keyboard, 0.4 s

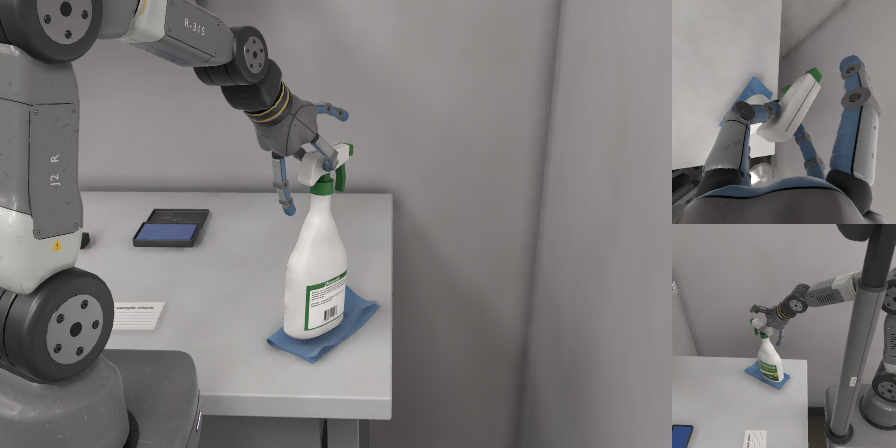R -36 408 1009, 39 77 51, 79 1 -61, 17, tips 0 -14 123, 75 0 122, 0 17 123, -75 0 122. Camera 675, -1 45 89, 100 2 0

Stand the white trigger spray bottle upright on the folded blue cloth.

> f8 x15
